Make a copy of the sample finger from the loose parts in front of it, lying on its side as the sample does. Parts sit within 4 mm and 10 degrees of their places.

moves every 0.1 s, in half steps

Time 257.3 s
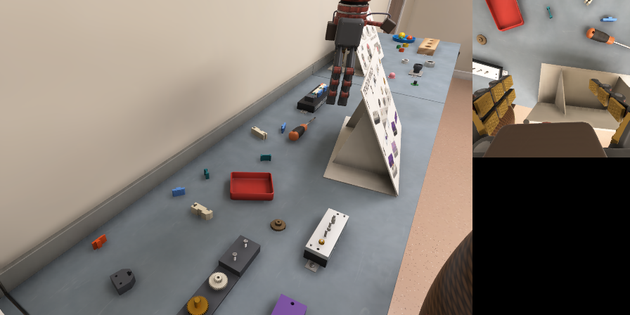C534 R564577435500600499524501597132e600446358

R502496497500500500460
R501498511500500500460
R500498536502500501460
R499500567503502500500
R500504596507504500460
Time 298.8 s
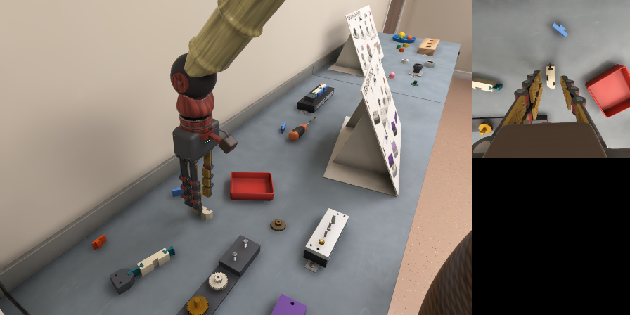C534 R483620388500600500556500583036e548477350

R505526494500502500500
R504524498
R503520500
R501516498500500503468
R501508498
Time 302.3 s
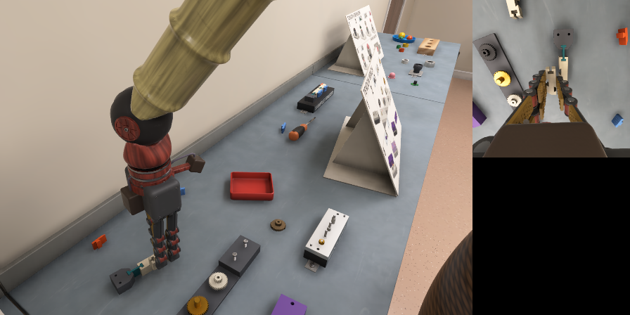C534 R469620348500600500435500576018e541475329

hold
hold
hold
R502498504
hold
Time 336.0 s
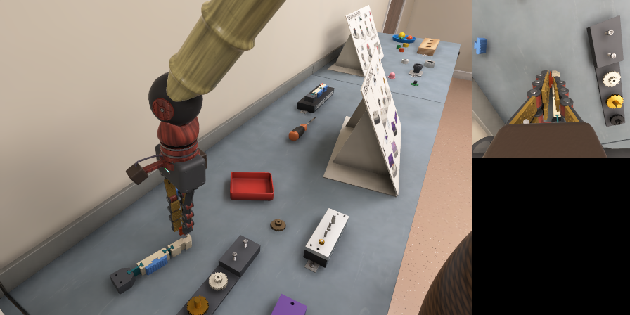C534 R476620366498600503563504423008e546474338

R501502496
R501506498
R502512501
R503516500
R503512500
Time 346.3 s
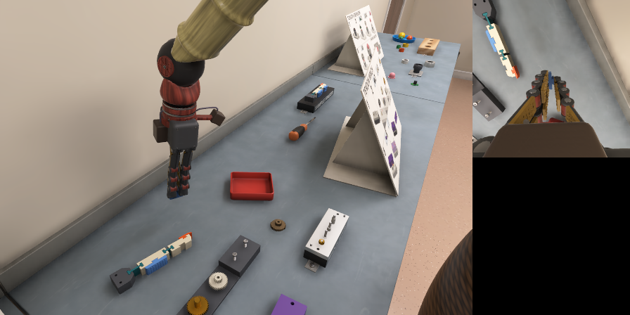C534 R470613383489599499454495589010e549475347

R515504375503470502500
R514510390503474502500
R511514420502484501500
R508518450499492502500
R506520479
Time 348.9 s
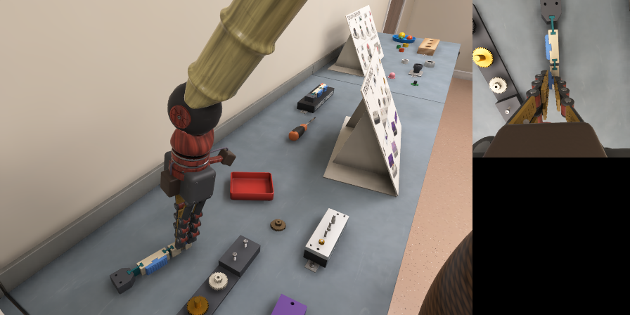C534 R477622360487599499437492577010e549472336

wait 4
R503496500
hold
Re486496505
hold
R503498500
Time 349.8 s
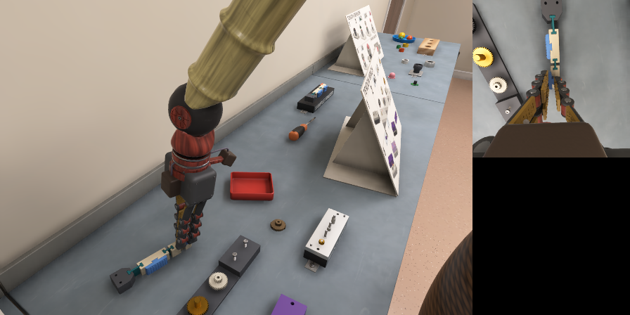C534 R477622360487599500437492577010e548471336

hold
R503504500
R502512501
hold
hold
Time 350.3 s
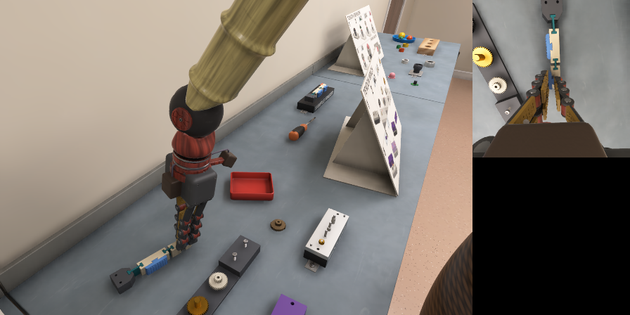C534 R477622360487599500437492577010e548472336

R502502501500500500500
R502492501
R503484500
R503478500
hold
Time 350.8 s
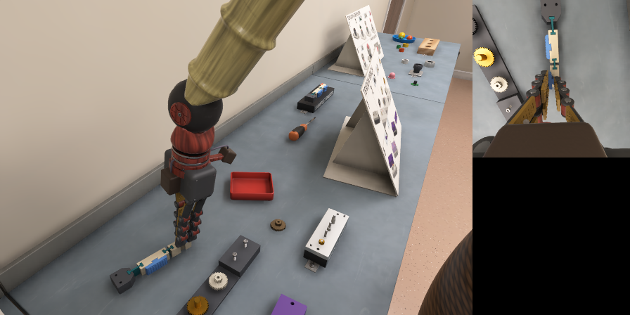C534 R477620360486599500437492577010e549470336

R503492500
hold
hold
hold
R503498500
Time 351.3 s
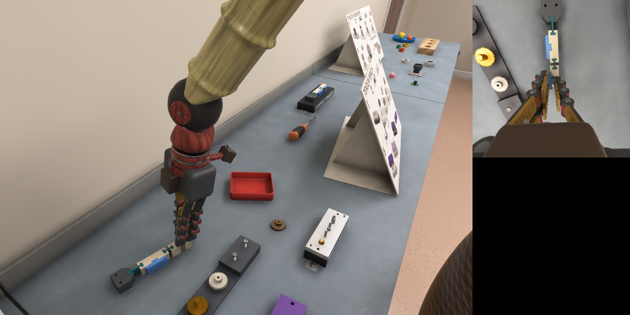C534 R477620360487599500437492577010e549470336

R503500500
R503504500499502502500
R500506500
R502512501
R502516501
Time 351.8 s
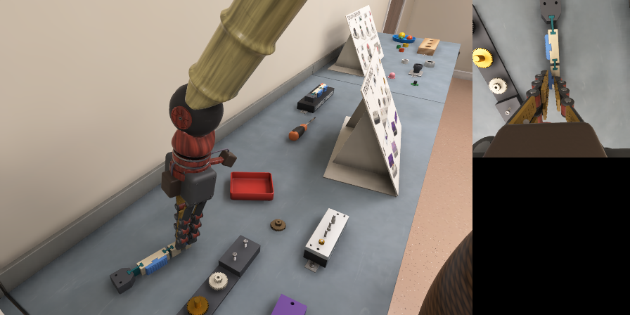C534 R477623360486599499438492578010e548472336

R503510500
hold
hold
hold
R503498500
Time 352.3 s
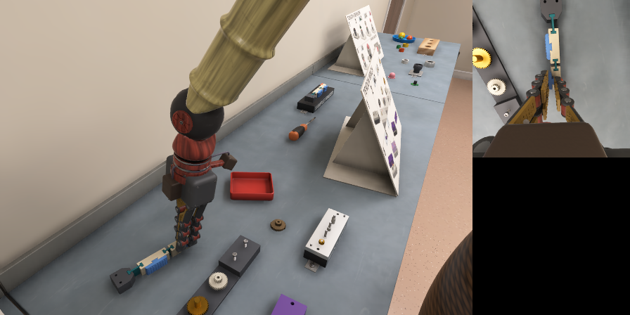C534 R477624360486599499438492578010e548473337

R502500501500500500510
R502500501500500500506
hold
hold
R503492500
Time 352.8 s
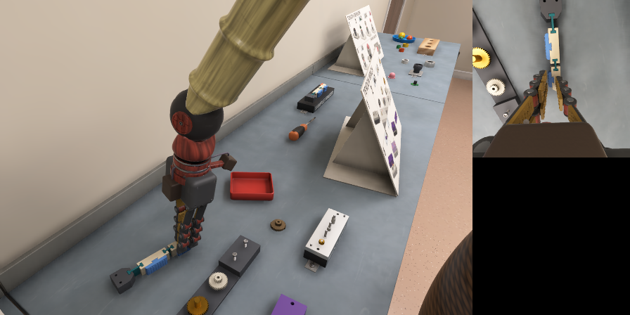C534 R477624360486599499438492578016e548473337

R501480498
R501470498501500498500
R504476495500500493500
R506488492501500486500
R505500491501500483500
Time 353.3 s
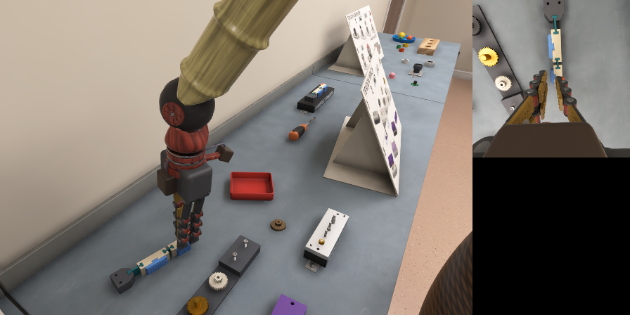C534 R477620359493600500437496578016e548471335

R503508492501500483500
R505516496
R503520500500500497500
R506518499
R503512500
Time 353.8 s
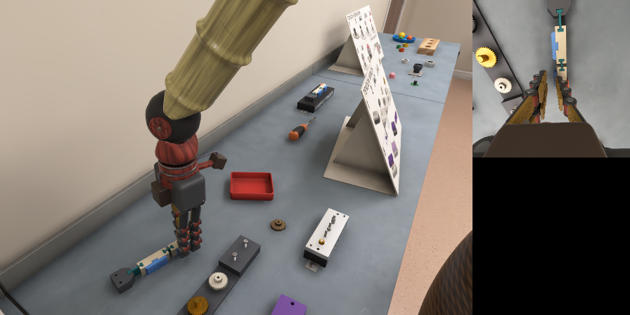C534 R478625358500600500437500578016e544476335

hold
hold
R500482497500500500540
R493460492500504500540
R473440476500526500540
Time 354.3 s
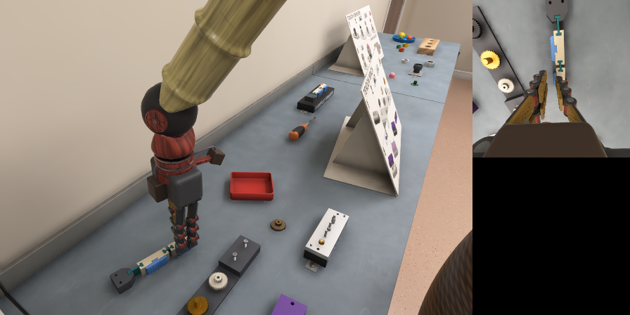C534 R476620357500600500440500580016e544474334

R456436459500552500540
R436440446500568500540
R429450441497570500540
R442464451497550500540
R461476465500524500540
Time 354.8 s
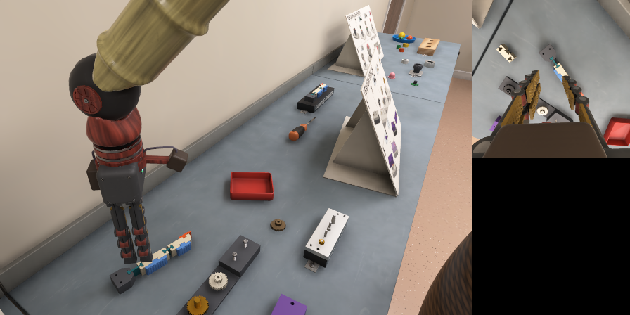C534 R460607343500600500489500599049e541472326

R482486484500508500500
R498492496
hold
hold
hold
hold
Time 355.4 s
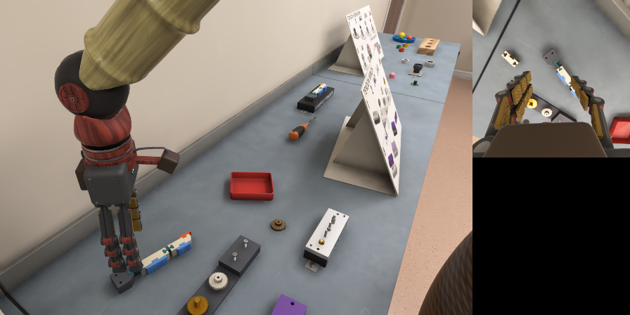C534 R458606342500600500490500600075e541473324

hold
hold
R502496504
hold
R503498502
hold
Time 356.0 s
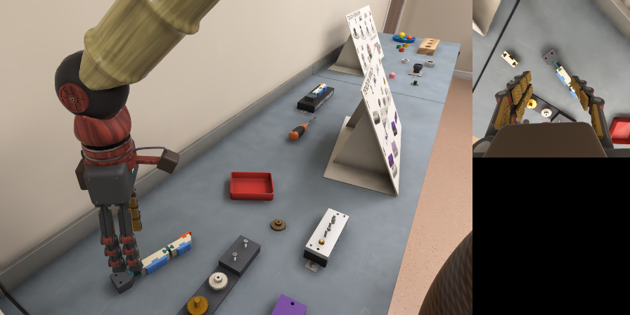C534 R458607342500600500490500600075e540473324

hold
hold
hold
hold
hold
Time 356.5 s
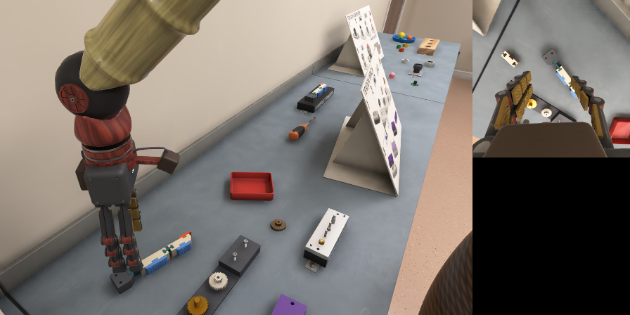C534 R458607342500600500490500600075e540473324

hold
hold
hold
hold
hold
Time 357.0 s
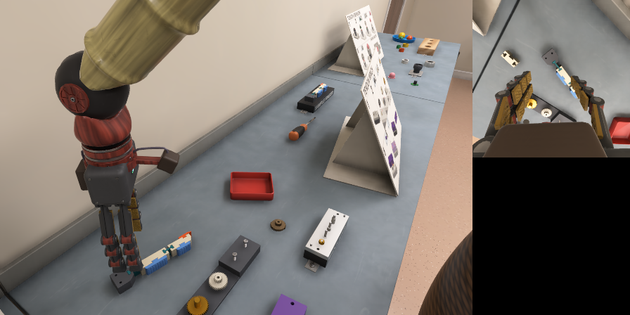C534 R458607342500600500490500600075e540473324

done
